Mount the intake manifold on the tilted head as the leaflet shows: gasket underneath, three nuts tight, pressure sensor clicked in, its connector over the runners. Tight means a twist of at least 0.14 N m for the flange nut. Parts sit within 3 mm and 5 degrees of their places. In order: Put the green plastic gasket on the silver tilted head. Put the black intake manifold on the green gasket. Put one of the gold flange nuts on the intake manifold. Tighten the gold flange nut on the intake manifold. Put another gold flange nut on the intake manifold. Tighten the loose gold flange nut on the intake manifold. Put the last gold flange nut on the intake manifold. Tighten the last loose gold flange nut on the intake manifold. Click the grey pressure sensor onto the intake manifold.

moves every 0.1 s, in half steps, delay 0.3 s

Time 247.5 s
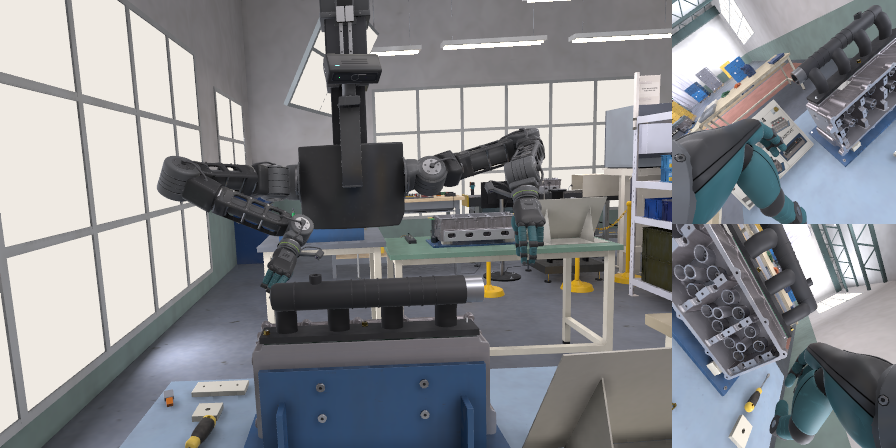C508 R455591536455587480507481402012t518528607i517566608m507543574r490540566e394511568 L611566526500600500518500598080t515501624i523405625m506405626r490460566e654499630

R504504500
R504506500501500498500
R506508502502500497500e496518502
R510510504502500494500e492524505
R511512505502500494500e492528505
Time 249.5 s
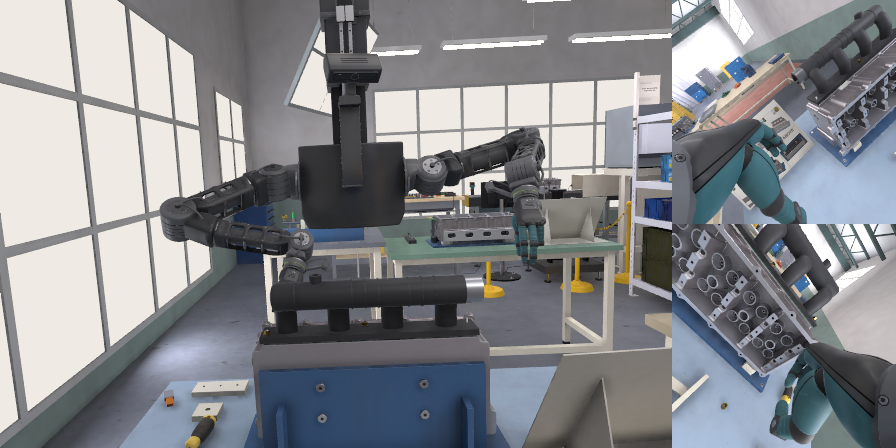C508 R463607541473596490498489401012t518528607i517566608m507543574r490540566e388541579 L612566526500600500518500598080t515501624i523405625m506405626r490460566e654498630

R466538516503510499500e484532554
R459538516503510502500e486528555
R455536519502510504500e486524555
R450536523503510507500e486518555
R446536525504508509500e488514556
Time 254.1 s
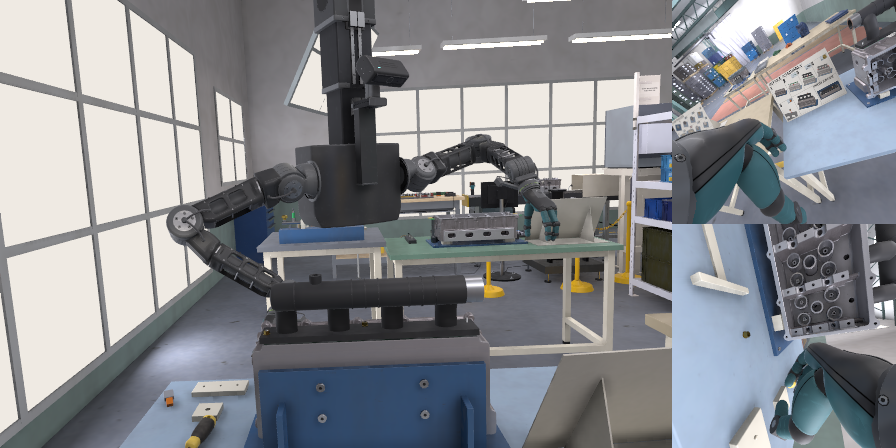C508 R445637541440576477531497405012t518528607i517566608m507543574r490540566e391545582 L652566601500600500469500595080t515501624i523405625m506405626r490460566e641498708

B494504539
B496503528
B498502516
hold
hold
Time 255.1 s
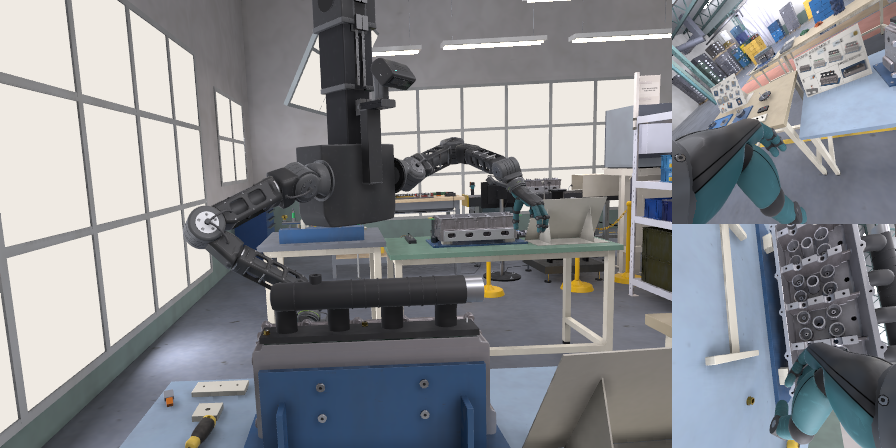C508 R468637534446576465550496413012t518528607i517566608m507543574r490540566e410544561 L659566636500600500450500587080t515501624i523405625m506405626r490460566e623498742

R493520496
R487540491500502500500
R482552491
R483550489500502500500
R485544490
R488538492
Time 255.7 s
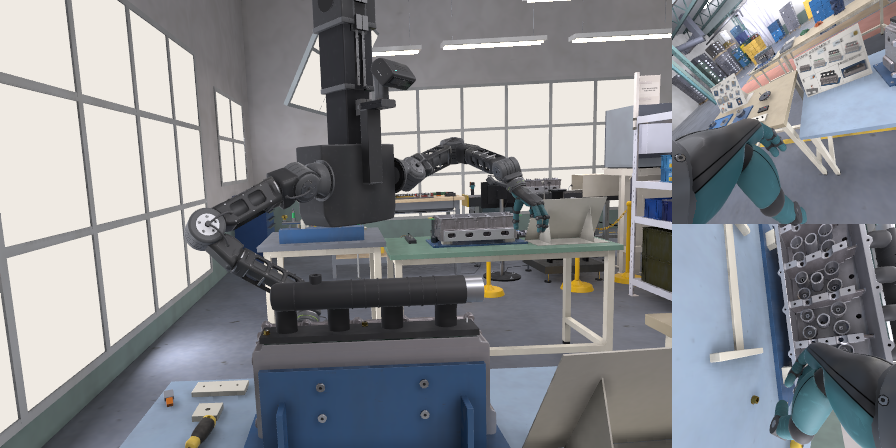C508 R467641534445576466549496413012t518528607i517566608m507543574r490540566e410547562 L659566636500600500450500587080t515501624i523405625m506405626r490460566e623498742

R493528496
R498520499
R500516500
R500514500
hold
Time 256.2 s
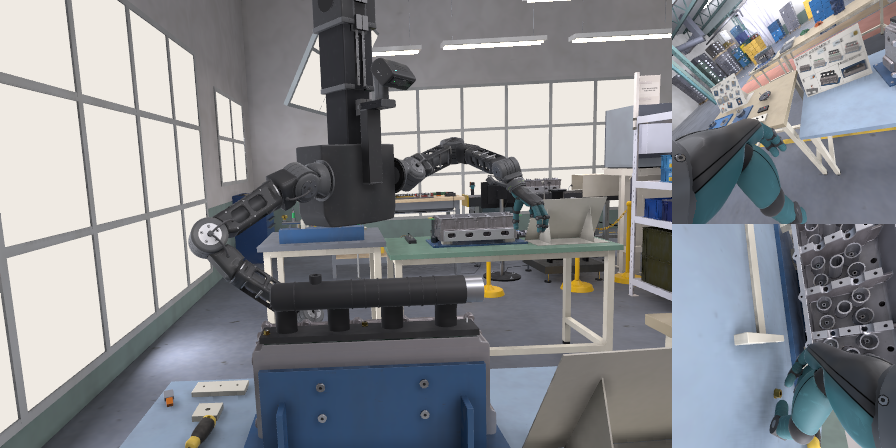C508 R464652532445576466549496413012t518528607i517566608m507543574r490540566e411553566 L659566636500600500450500587080t515501624i523405625m506405626r490460566e623498742

R499508502
Rt502499501
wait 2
R499504502t503498502
R499500502i500501501
R501500503
Rt503498502i500501500
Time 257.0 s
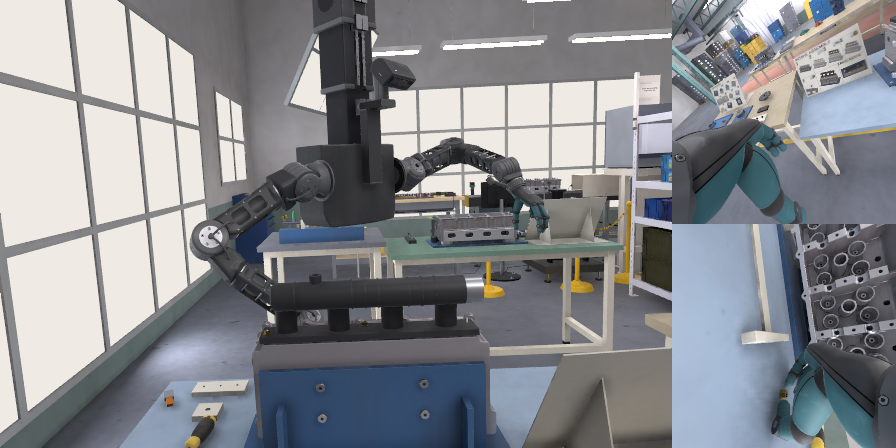C508 R464653531445576466549496413011t516529605i517565607m507543574r490540566e411554567 L659566636500600500450500587080t515501624i523405625m506405626r490460566e623498742

R501506503
R501508503t502504501i501494500
Rt501505501i500495500
Rt501505500i500495500
Ri500495500
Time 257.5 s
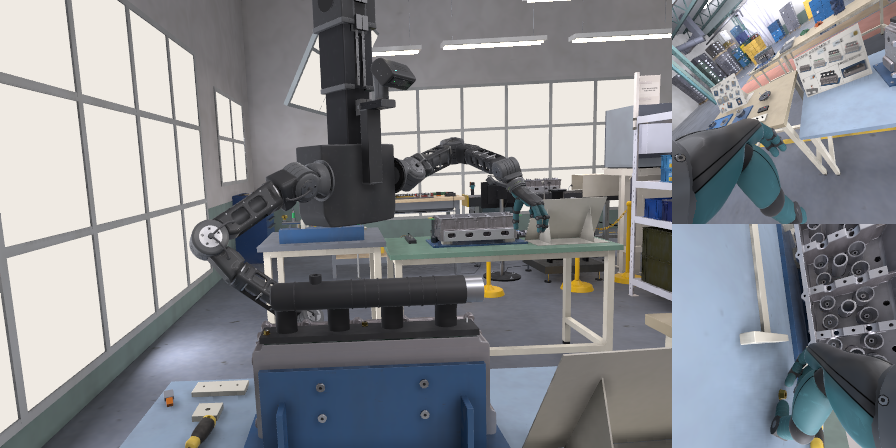C508 R464653531445576466549496413012t517528606i517567608m507543574r490540566e411554567 L659566636500600500450500587080t515501624i523405625m506405626r490460566e623498742

Ri501495500
hold
Rt501502500i501495500
Rt501503500i501495500
hold
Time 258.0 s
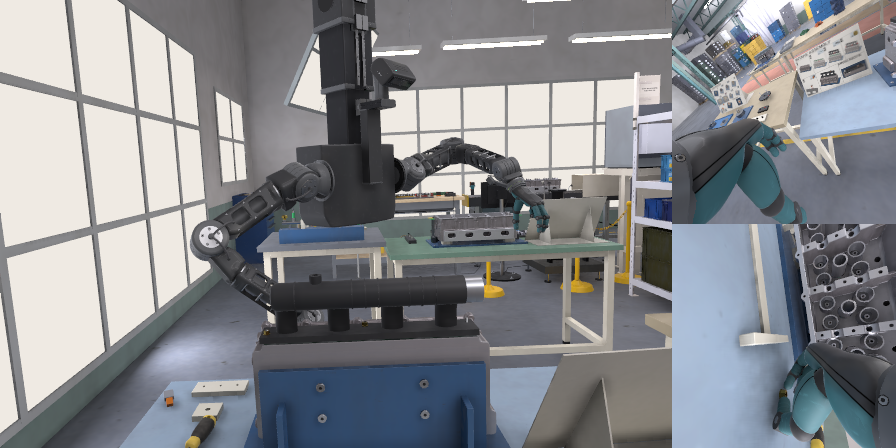C508 R464653531445576466549496413004t516533606i518561608m507543574r490540566e411554567 L659566636500600500450500587080t515501624i523405625m506405626r490460566e623498742

Rt501499500i500498500
Rt501500499i500498499r500501499
Rt501502498i501496498m500500497r500500497
Rt501503499i501496498
Rm500500497r500500497
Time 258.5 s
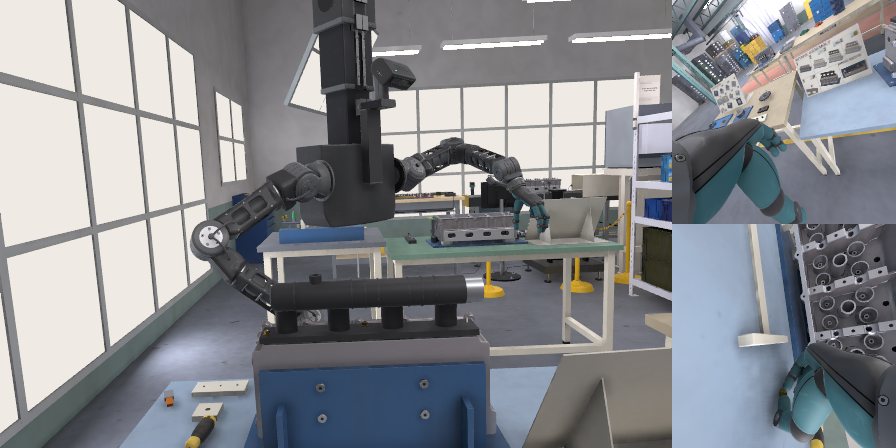C508 R464653531445576466549496413001t517535606i519558608m507543574r490540566e411554567 L659566636500600500450500587080t515501624i523405625m506405626r490460566e623498742

Rm500500497r500500497
Rm500500497
Rm500500497r500500497
R498504506m500500497r500501497
R498494506
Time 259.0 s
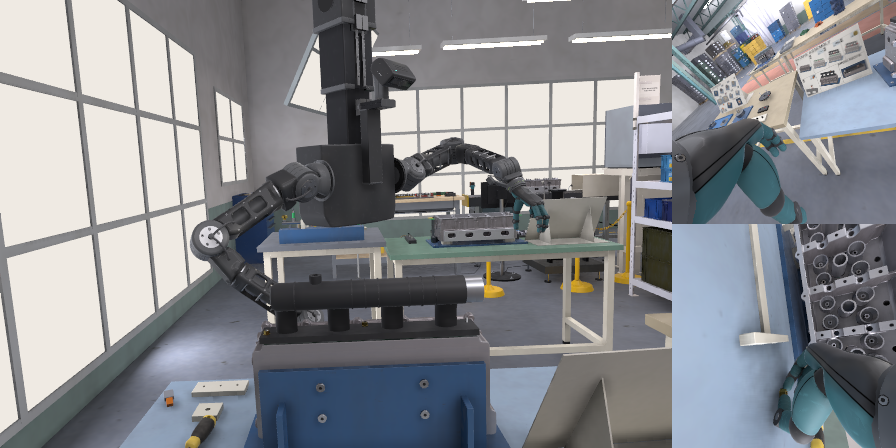C508 R464653531445576466549496413000t517535605i519557607m507543570r490540562e411554567 L659566636500600500450500587080t515501624i523405625m506405626r490460566e623498742

R499478509t501503499i501496499m500500497r500501497
R505446510t500503499i500496499m500500497r500501498
R513418513t500501500i500498500m500501498r500502499
R536410506500498500500m500501501r500501501
R558418499r500500502
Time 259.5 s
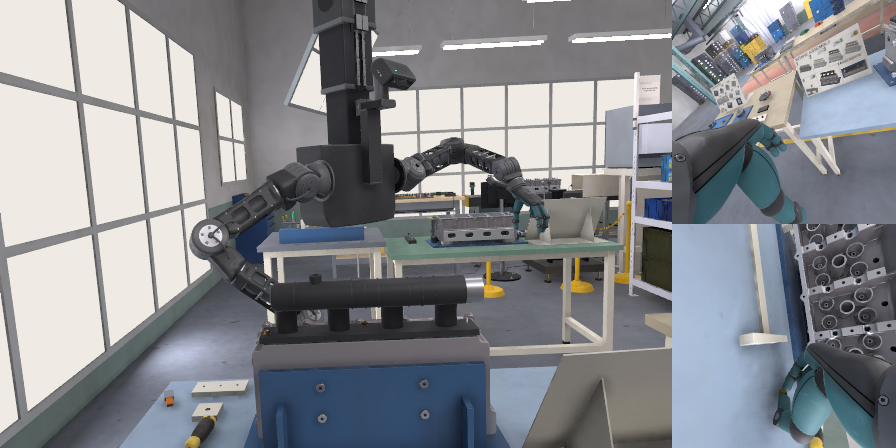C508 R464652532445576466549496413000t518535605i519557607m507543566r490541558e411553566 L659566636500600500450500587080t515501624i523405625m506405626r490460566e623498742

R572422491500496500500t500502499i500497498
R576422489499494502500t500501500i500498499m500500502
R576422489t500502500i500497499r500500501
R576422489500496500500
R576422489500494500500r500499502e530538491
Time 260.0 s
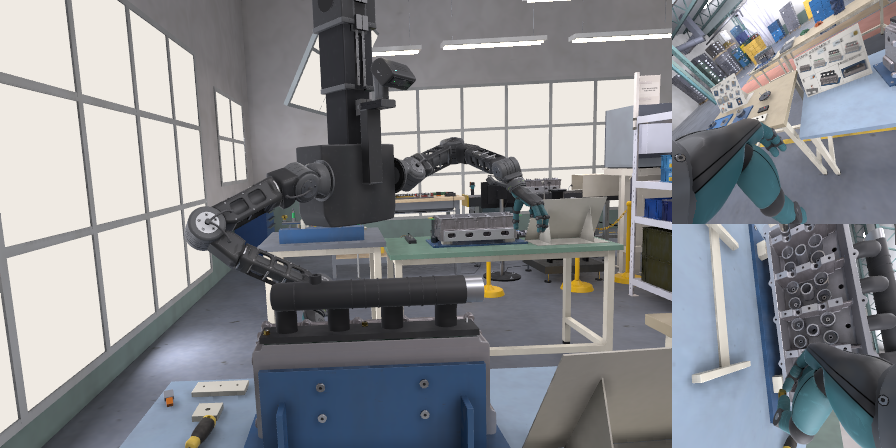C508 R475630533446577465550496414001t517535606i518557608m507544566r490542558e411545561 L659566636500600500450500587080t515501624i523405625m506405626r490460566e623498742

R574422488e538546489
R577424487500496500500
R578428486500496500500
R578432481500494500500
R577438476500494500500
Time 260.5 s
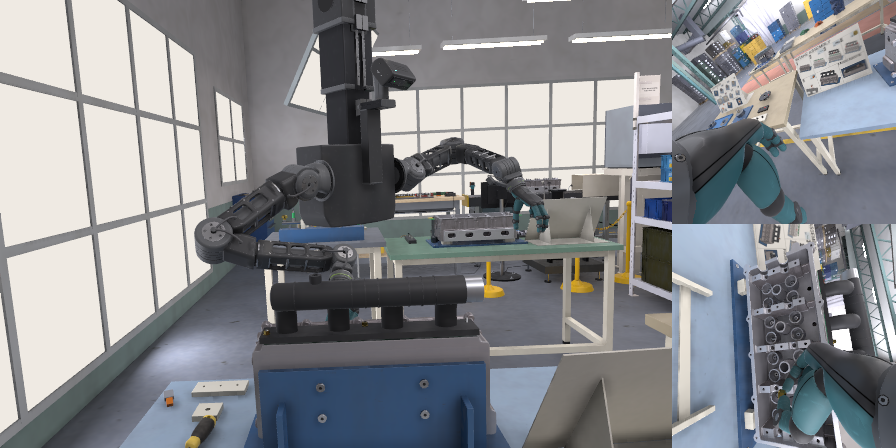C508 R495610529447576463554496416001t517535606i518556608m507544567r490541560e418555559 L659566636500600500450500587080t515501624i523405625m506405626r490460566e623498742

R579444470500494500500
R582452465
R585458457498494499500
R585466452498494499500
R587472446500494500500e588504471
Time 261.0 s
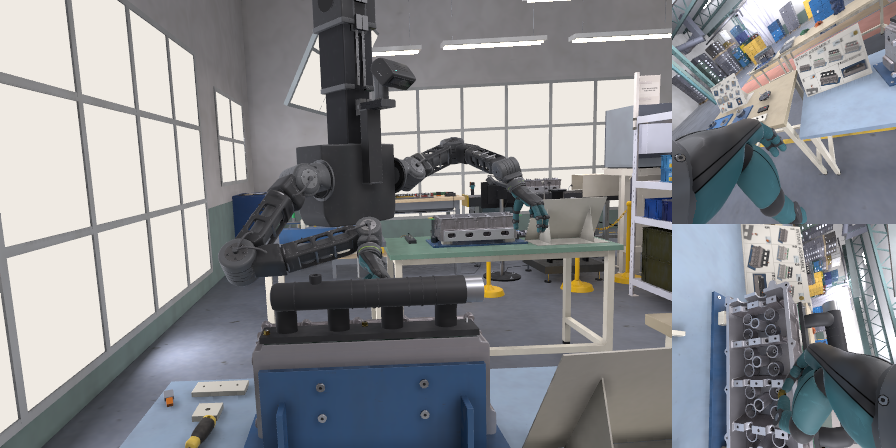C508 R515592524449576460558497419001t517535606i518556608m507544567r490541561e436569554 L659566636500600500450500587080t515501624i523405625m506405626r490460566e624498742

R588474444500494500500e587496472
R589476443500494500500e583492477
R589476443499494497500t500503498i501497498r500501499e583488482
R589478443499494497500t500504498i501496498
R584480442498492499500m500500499r500501498
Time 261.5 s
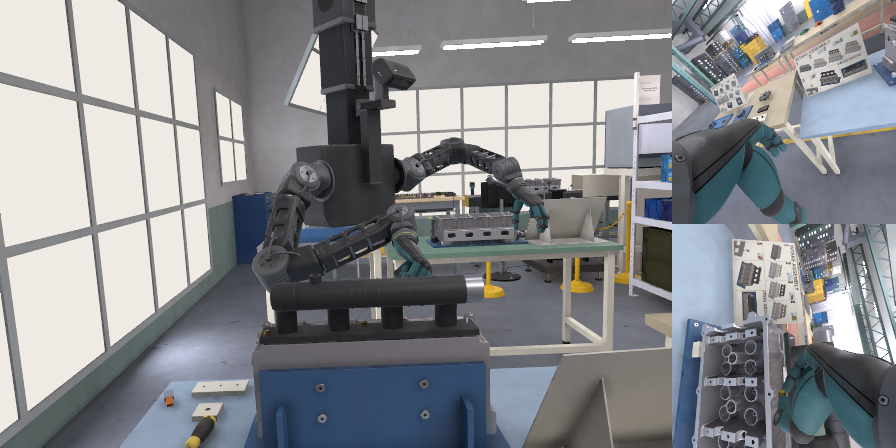C508 R538583510450576458562497421001t517535606i518556608m507544567r490541561e460573547 L659566636500600500450500587080t515501624i523405625m506405626r490460566e623498742

R568488441t501504498i501495497m500500498r500501498
R548498443498496499500m500500497r500501497
R522512447t501505498
R500522448m500501498
R487530449501498498500
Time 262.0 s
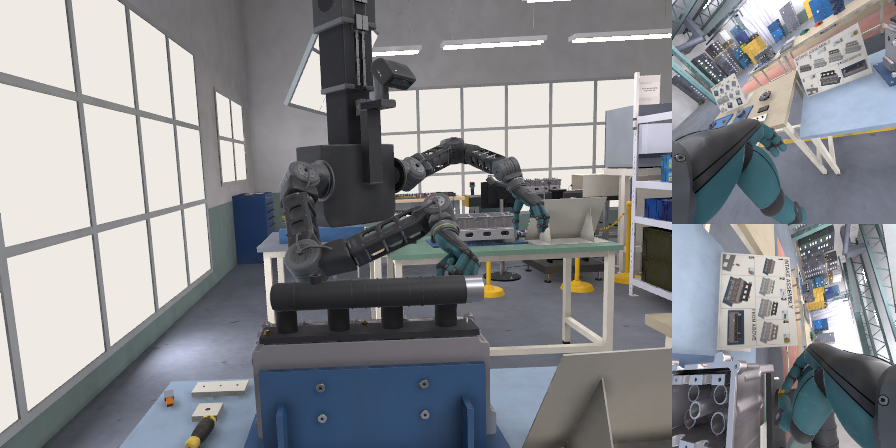C508 R560578495453576455565497425000t517535606i519556608m507544566r490542559e481568543 L659566636500600500450500587080t515501624i523405625m506405626r490460566e623498742

R486528451t500503499i500496498
R492518469t500502500i500497499m500499502r500499501
Rm500499503r500499502
Rr500499503
Rm500500502
